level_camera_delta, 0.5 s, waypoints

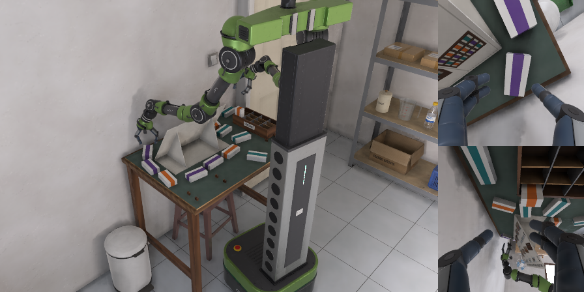R 124 1138 2367, -52 77 -37, 72 16 -68, 59, tips 0 -39 145, 12 38 146, -12 38 146. L -410 1263 1956, 5 100 4, -100 5 -7, 68, tips 0 43 146, 12 -42 147, -12 -42 147. Base. Camera 2168, 0 55 83, 100 0 0

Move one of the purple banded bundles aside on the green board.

R500501500t500500500i500500500m500500500 L489568510512498507501t500500500i500500500m500500500 B500500500
